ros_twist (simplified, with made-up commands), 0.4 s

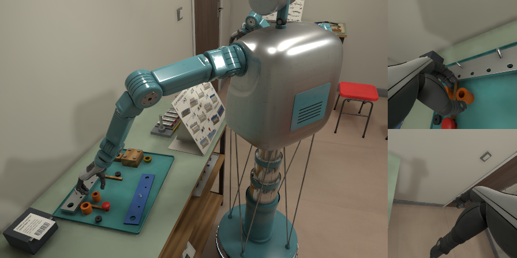R 515 -181 331, 0 0 -100, 100 0 0, 96, tips 15 -12 123, 21 106 124, 4 106 125. L 163 758 68, 0 0 -100, -18 -98 0, 44, tips 15 -17 124, 24 -76 125, 6 -76 125. Base. Camera -749 801 898, 72 -40 -57, -50 -87 -3

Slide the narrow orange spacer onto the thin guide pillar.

right_twist: {linear: {x: 0.000, y: 0.000, z: 0.000}, angular: {x: 0.00, y: 0.00, z: 0.00}}
right_gripper: {position: 0.096}
right_thumb: {thumb_x: 0.000, thumb_y: 0.000, thumb_z: 0.000}
right_index: {index_x: 0.000, index_y: 0.000, index_z: 0.000}
right_middle: {middle_x: 0.000, middle_y: 0.000, middle_z: 0.000}
left_twist: {linear: {x: 0.002, y: -0.001, z: -0.003}, angular: {x: 0.00, y: 0.00, z: 0.00}}
left_gripper: {position: 0.044}
left_thumb: {thumb_x: 0.000, thumb_y: 0.000, thumb_z: 0.000}
left_index: {index_x: 0.000, index_y: 0.000, index_z: 0.000}
left_middle: {middle_x: 0.000, middle_y: 0.000, middle_z: 0.000}
cmd_vel: {linear: {x: 0.000, y: 0.000}, angular: {z: 0.000}}
